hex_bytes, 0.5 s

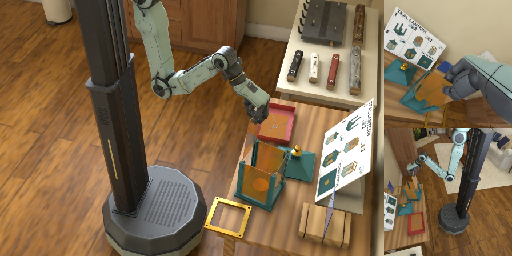R 222 1136 1181, 2 99 -12, 87 -7 -49, 0, tips 19 45 148, 31 61 150, 9 61 150, -13 52 68. Base. Camera 1517, -1 71 71, 100 1 0

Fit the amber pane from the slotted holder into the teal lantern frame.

7B17F885980887A824FF0800800800800800800800800800800800800800800800
